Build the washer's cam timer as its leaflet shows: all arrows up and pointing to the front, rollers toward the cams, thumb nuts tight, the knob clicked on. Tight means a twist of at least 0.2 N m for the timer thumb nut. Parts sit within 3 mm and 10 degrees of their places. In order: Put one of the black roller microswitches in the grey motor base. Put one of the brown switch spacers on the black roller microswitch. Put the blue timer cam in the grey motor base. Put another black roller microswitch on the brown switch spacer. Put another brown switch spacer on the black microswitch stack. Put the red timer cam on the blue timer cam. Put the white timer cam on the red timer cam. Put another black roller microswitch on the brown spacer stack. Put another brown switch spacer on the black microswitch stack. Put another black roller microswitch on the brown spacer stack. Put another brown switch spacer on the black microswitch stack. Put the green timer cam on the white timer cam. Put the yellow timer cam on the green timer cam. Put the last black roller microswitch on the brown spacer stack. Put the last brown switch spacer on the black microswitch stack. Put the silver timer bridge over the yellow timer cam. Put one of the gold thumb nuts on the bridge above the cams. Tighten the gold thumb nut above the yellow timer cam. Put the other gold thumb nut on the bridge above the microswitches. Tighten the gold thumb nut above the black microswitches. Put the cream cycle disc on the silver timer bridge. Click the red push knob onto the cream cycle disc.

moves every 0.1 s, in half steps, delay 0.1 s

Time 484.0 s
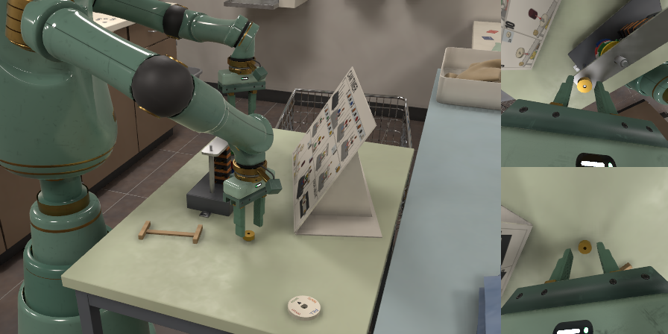C526 R499658499500600500431500427046e466562449 L494626578500600499406500467040e448574634

hold
hold
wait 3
L500498500500488500500
L500498500500464500500
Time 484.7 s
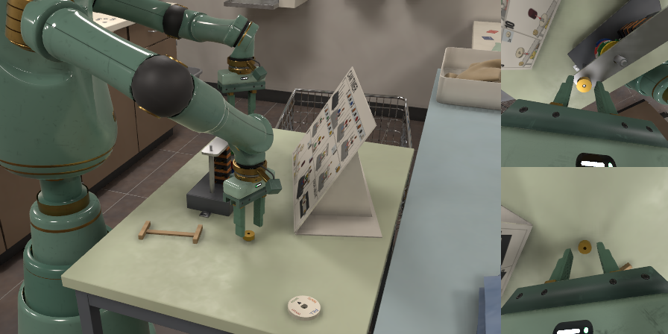C526 R499658499500600500431500427046e466562449 L494626578501600499406500466040e448574634

L500500500500446500500
L499500501500440500500
L497498500500438500500
L497498500500438500500
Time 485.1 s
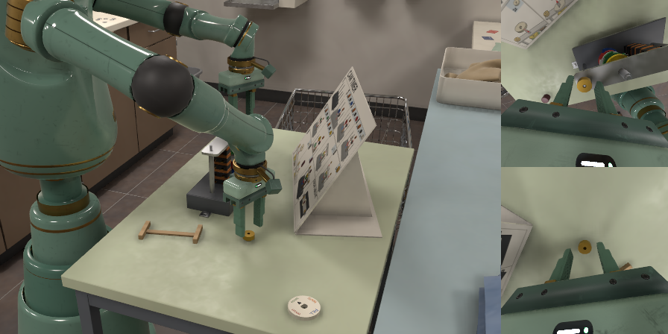C526 R499658499500600500431500427046e466562449 L494626578501600500427500432040e448573635

L500500500499440501500
L500500500499438501500
L499500501500438500500
L497498500500438500500
